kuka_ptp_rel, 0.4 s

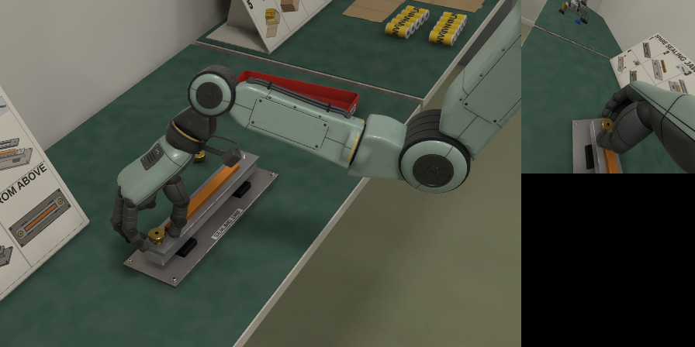R joints -33 21 86 22 -77 -36, 539 403 923, 1 0 -100, 34 94 0, 35, tips 20 29 148, 31 83 150, 8 83 150, -13 49 80. Torso joints 740. Camera -263 871 1737, 60 -52 -61, -68 -74 -4

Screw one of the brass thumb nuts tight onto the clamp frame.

PTP_REL {A1 0.23, A2 0.46, A3 -0.73, A4 0.77, A5 -0.47, A6 -1.71}
GRIP(31.4)
SET_thumb({thumb_x 0.2, thumb_y 1.2, thumb_z 0.0})
SET_index({index_x 0.5, index_y -1.7, index_z -0.7})
SET_middle({middle_x 0.0, middle_y -1.4, middle_z 0.1})
SET_ring({ring_x 0.0, ring_y 0.0, ring_z -1.1})
